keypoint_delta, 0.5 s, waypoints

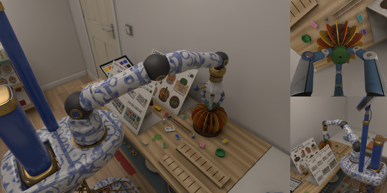R 298 651 765, 0 100 0, 40 0 92, 45, tips 0 -27 146, 28 17 146, -28 17 146. Base. Camera 821, -4 60 80, 100 6 0

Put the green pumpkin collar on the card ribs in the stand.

R500507500507500513494500486t500511496i481493493m519493494 B500500500
